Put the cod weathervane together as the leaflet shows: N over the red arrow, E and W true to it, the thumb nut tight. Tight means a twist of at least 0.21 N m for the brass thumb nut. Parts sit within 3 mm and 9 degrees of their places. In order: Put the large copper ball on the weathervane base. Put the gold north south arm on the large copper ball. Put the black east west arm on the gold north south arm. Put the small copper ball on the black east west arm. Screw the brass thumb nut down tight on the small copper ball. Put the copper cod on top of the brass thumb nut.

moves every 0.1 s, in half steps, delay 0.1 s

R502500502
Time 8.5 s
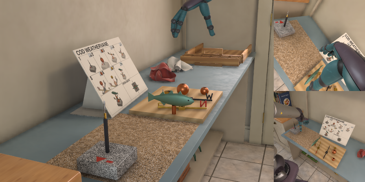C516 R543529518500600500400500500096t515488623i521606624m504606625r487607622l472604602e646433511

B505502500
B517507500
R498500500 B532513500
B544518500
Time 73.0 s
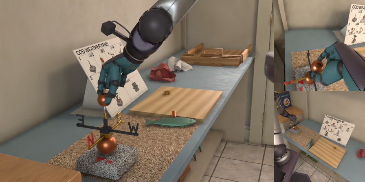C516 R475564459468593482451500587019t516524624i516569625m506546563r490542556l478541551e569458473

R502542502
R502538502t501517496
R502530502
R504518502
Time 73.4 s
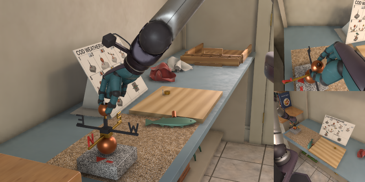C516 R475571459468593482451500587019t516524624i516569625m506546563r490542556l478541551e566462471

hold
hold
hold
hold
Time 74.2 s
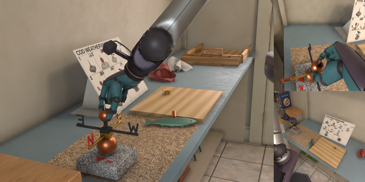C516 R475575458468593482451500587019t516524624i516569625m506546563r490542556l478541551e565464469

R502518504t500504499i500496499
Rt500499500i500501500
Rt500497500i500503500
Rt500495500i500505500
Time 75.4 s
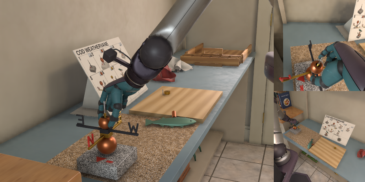C516 R475578459468593482451500587033t515513624i515580625m506543573r490542563l478540556e563466468

R528448522r500500502l501500502
R539424542
R551418573t500505500i500495500r500499501l500499502
R561424604502498498500
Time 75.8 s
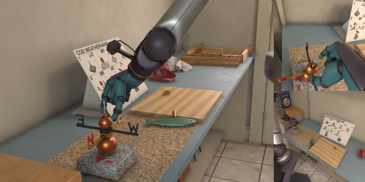C516 R478572461468593482451500587033t515513624i515580625m506543574r490541566l479540558e568461470

R567448630t500505500
R566474648504500494500t500504500i500497500e550450555
R562498656504500494500t500501500i500499500e535466546
R559512661503500492500t500505500i500494500m500500499l500501499e519478539
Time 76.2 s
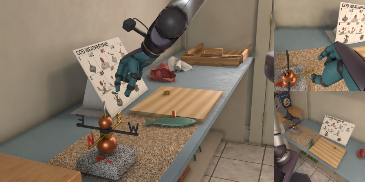C516 R488562479469593482450500587026t515519624i515575625m506543574r490540566l479539560e577449480

R555518663503500492500t500499500i500501500m500501500l500501500
R555520663505500490500
R555520661505500490500m500500501
R554522659505500490500
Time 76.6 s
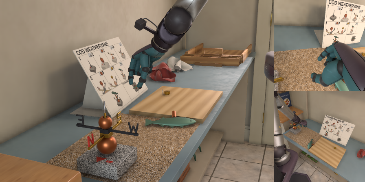C516 R496565504473595484450500587024t515520624i515574625m506544574r490540566l478539559e580446486

R553522659505500492500
R555522661505500490500
R555520661505500490500
R557520663507500489500
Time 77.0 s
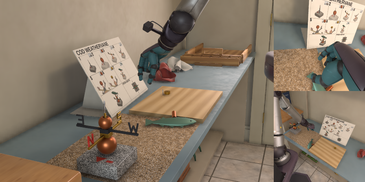C516 R504569530478597487450500586026t515518624i515575625m506543575r490540566l478540560e577447492

R557522663507500489500
R553522663507500491500
R553522663505500492500
R551520663505500492500
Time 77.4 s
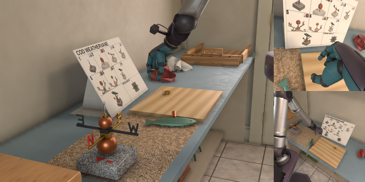C516 R513572555484598491450500587026t515518624i515575625m506543575r490540566l478540560e576447510

R551518663505500492500
R551518663505500492500
R553520659506500494500
R552526655504500494500
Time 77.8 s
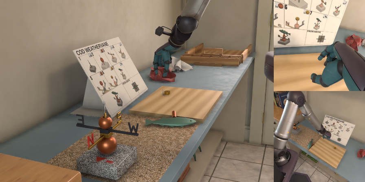C516 R521576581489599493450500586026t515518624i515575625m506543575r490540566l478540560e579451529

R549530641504500496500
R544534623
R536540596502500498500
R526548566
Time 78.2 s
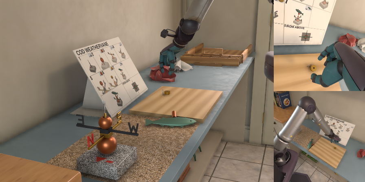C516 R529580605492600495450500586026t515518624i515575625m506543575r490540566l478540560e583458546

R517544539
hold
R504512506
hold
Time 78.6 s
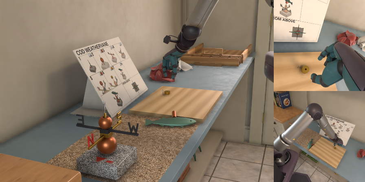C516 R532587614493600495450501586026t515518624i515575625m506543575r490540566l478540560e585464555

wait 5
R502498496
hold
hold
hold
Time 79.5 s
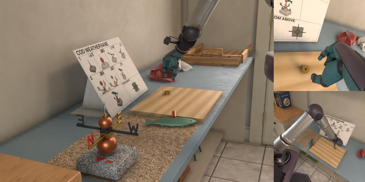C516 R532588614493600495450500586026t515518624i515575625m506543575r490540566l478540560e585464556

hold
R494522494
R487548491
R483572487502500500500
R487580491e493560545
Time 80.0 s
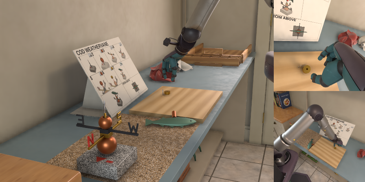C516 R531591613493600495450500586026t515518624i515575625m506543575r490540566l478540560e584466557

R494570494e501556544
R502556496e507546540
R502534498500500502500e504528524
Re503516514
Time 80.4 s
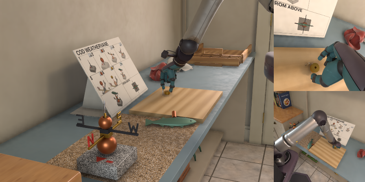C516 R529603612493600496450500586026t515518624i515575625m506543575r490540566l478540560e583475563

hold
hold
hold
R502500498t500512500i500489500
R502502498
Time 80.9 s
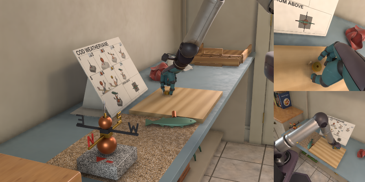C516 R529605612492600496450500586026t515518624i515575625m506543575r490540566l478540560e584477565

Rt500512500i500489500
Rt500501500i500499500
Rt500506498i501494498m500500498r500500498l501500498
Rt501513496i502488496m500500497r500500497
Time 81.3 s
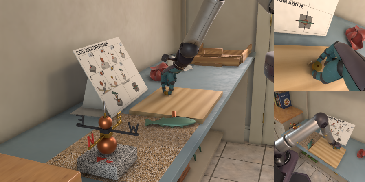C516 R529605612492600496450500586014t515527625i515567626m506543574r490540566l478540560e584477565

Rt501515495i502485495l501500497
R502496498t501517495i502484495m500500497r500500497
R502476498m500500497r500500497l500500498
R500448496t502516496m500500497l500500498
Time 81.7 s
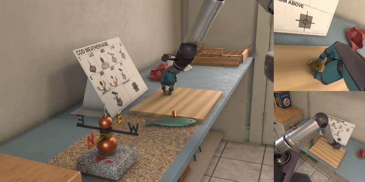C516 R529605612492600496450500586011t515529624i516565625m507543571r490540562l479540556e584477565

R499412492m500500497r500500497l500500498
R497384480
R487366457500496500500m500500497r500501497l500501498
R473364428500492500500
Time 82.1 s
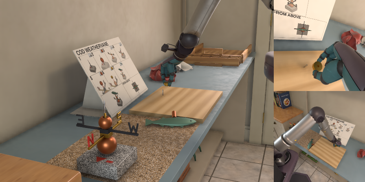C516 R529592611492600496450499586011t514529624i515565625m507544568r490540559l479540554e583469558

R461382394500488500500m500500497l500501498
R453408367500484500500
R448436351500482498500m500501498r499501499l500501498
R448456345500478498500
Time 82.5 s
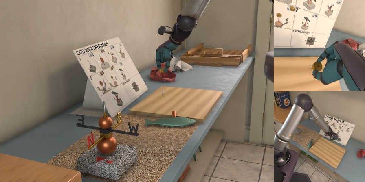C516 R523574595492600496444499583011t514529624i515565625m507544564r490541557l478541552e581454539

R446466341500476500500
R447470341498476500500t503516496i502485496m500501499r500501499
R447472341498474500500
R447476339500474500500
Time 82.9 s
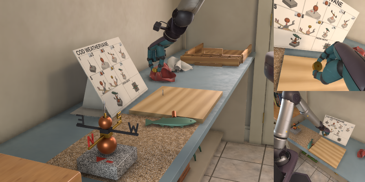C516 R514569570493600495434499575012t515529624i515566625m507545563r490542556l478542551e579448521

R445478339500472500500
R443476339500472500500
R445474339500472500500
R449472337500472500500
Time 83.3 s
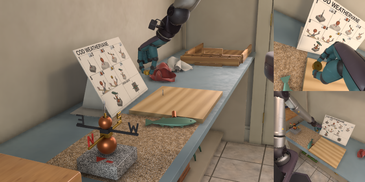C516 R505565544494600494424499564012t515529624i515566625m507545563r490542556l478542551e578446503

R449472337500474500500
R449472339498474500500
R447474339498474500500e514522383
R445474339498474500500e515528389
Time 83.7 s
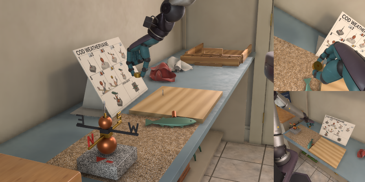C516 R496561518495600493415500553012t515529624i515566625m507545563r490542556l478542551e579447484

R443476339500476500500e513534389
R443478339500478500500
R444482343500482500500
R448488351500484500500
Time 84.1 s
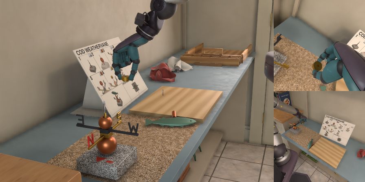C516 R487558493496600492409500541012t515529624i515566625m507545563r490542556l478542551e581452467

R453494365500488500500
R460498382500490502500
R468500402
R475502421
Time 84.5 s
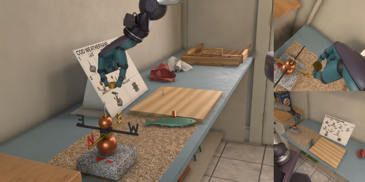C516 R479557471497600493406500535012t515529624i515566625m507545563r490542556l478542551e582459453

R485502449
hold
hold
hold
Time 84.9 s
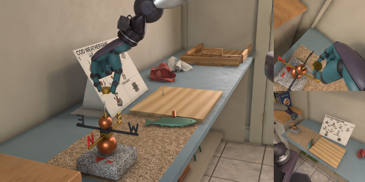C516 R477557463497600493406499534012t515529624i515566625m507545563r490542556l478542551e582464448

hold
hold
hold
R500498506
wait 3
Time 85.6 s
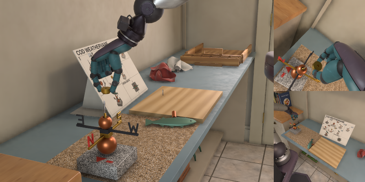C516 R476557463496600492406499534012t515529624i515566625m507545563r490542556l478542551e582464448

hold
R499500488
R494504476
R494508470
R496512476
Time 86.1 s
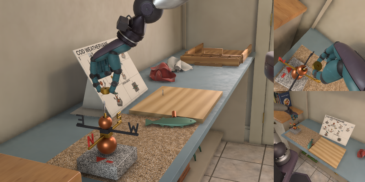C516 R476558462496600492406499534012t515529624i515566625m507545563r490542556l478542551e582465447

R499512486
R502512494
R502516498
R504522500
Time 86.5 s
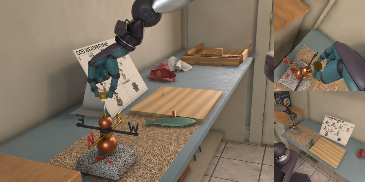C516 R475560458496600492406499534012t515529624i515566625m507545563r490542556l478542551e582468445

R504528502
R504534502
R502538504
R502542502
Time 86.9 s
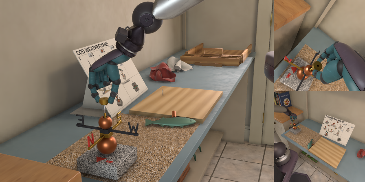C516 R475564458496600492406499534012t515529624i515566625m507545563r490542556l478542551e580469444

R502538502
R502532502
hold
hold
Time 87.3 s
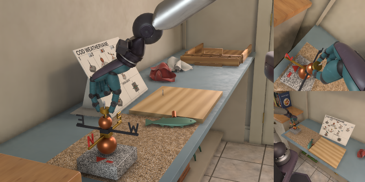C516 R475570458497600492406499534012t515529624i515566625m507545563r490542556l478542551e578472444

hold
Rt501514495i503483495r500501500
hold
hold
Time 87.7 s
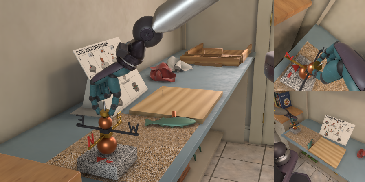C516 R475572458496600492406499534012t515529624i515566625m507545563r490543556l478542551e577472444

R504498502t501509498i501491498m500500501r500499501l500500501
Rt500496500i499504500m500500502r500499502
Rt498496500i501505500m500500503l500499502
R502498502t493497500i507503500m500500503r500499502l501499502
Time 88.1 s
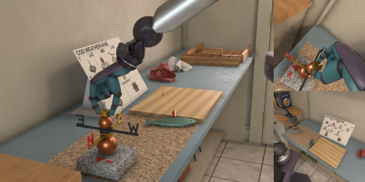C516 R475572458496600492406499534014t515528624i515568625m507545564r490542557l478542552e578472444

Rt487502500i513498500r500499502l501499502
Rt485506500i515493500m500500502r500500502
Rt490508500i510492499r500500502l500500501
Rt499511500i501490499m500500502l500500501
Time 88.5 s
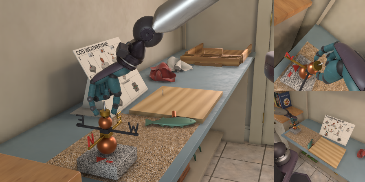C516 R475572458496600492406499534012t501529624i530566626m507545567r490541560l479540554e578472444

Rt509515499i494485496l500500501
Rt513517498i491483495r500500501
Rt515511499i493487496
Rt515511498i493488495
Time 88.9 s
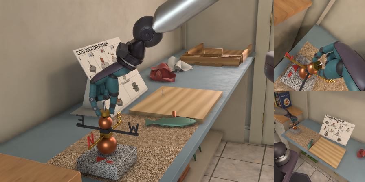C516 R475572458496600492406499534002t501536624i529560625m507545568r490541561l478540555e578472444

Rt516511497i493487495l500500501
Rt514513496i492486494m500500501
Rt514515495
Rt513517494i493485494r500500501
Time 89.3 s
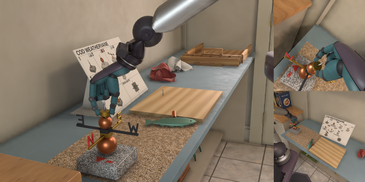C516 R475572458496600492406499534008t507531625i525563626m507545569r490541562l478540556e577472444

Rt513518493
Ri496483494l501500500
Rt509520493
Rt503499500i497502500
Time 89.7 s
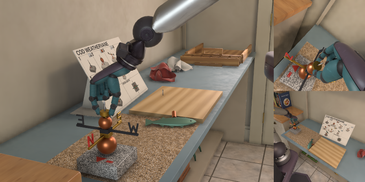C516 R475572458496600492406499534011t515529625i517565626m507545569r490541562l478540556e577472444

Rt501496499i498505500
Rt500495499i499505500
Rt495497499i503503499
Rt488500500i510499500
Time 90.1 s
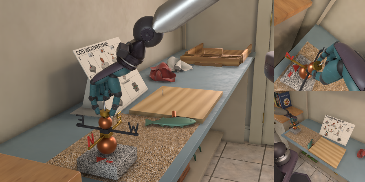C516 R476572458496600492406499534017t517526624i515570626m507545569r490541562l479540556e578472444

Rt483505500i515495500
Rt485508500i514493500
Rt494510500i506491499
Rt505514499i497487497
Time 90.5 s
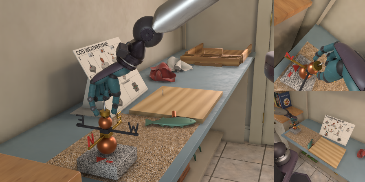C516 R475572458496600492406499534010t499530624i531565625m507545569r490541562l479540556e578472444

Rt513517498i492483495
Rt516511499i493486496
Ri493487496
Rt515511498i493487495
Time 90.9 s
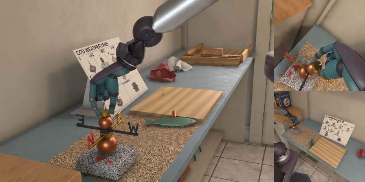C516 R475572458496600492406499534003t503535625i529560625m507545569r490541562l479540556e577472444

Rt514513496i492486494
Rt514514495
Rt514516494i493485493
Rt514517494
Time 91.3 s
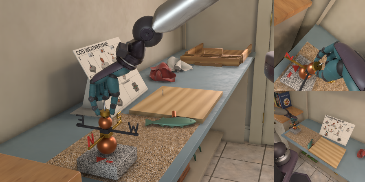C516 R475572458496600492406499534009t507531625i524564626m507545569r490541562l479540556e577472444

Rt513518493i495483493
Rt511520493i498482494
Rt505500499i497500500
Rt502497499i500503500
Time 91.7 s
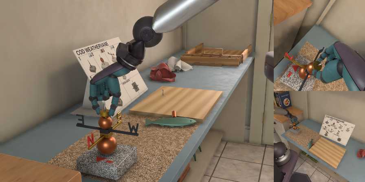C516 R475572458496600492406499534011t517529625i515566625m507545569r490541562l479540556e577472444

Rt500496499i499505500
Rt497497500i501503500
Rt491499500i508501500
Rt485503500i514496500
